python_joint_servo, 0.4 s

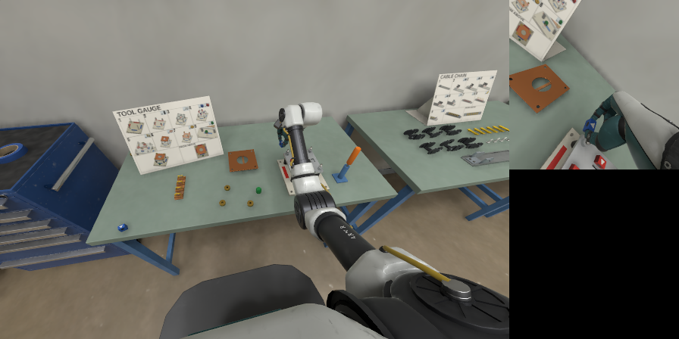R joints 44 8 77 14 -84 -10, 640 -269 1003, 0 0 -100, 99 17 0, 9, tips 15 30 124, 15 63 126, 7 45 63, -10 43 56, -22 42 51. Torso joints 402. Base. Head -12 48. Camera 74 -19 1502, 65 -14 -75, -21 -98 0
arm.servo_j([0.768, 0.134, 1.347, 0.237, -1.467, -0.178])
arm.gripper.move(0.009)
arm.move_thumb(0.015, 0.030, 0.124)
arm.move_index(0.015, 0.063, 0.126)
arm.move_middle(0.007, 0.045, 0.063)
arm.move_ring(-0.010, 0.043, 0.056)
arm.move_little(-0.022, 0.042, 0.051)
torso.move(0.402)
base.move(0.000, 0.000, 0.000)
head.move(-0.210, 0.838)

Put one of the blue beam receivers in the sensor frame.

arm.servo_j([0.768, 0.133, 1.348, 0.235, -1.467, -0.179])
arm.gripper.move(0.000)
arm.move_thumb(0.017, 0.047, 0.119)
arm.move_index(0.018, 0.046, 0.120)
arm.move_middle(0.007, 0.045, 0.062)
arm.move_ring(-0.010, 0.044, 0.055)
base.move(0.005, -0.002, -0.157)
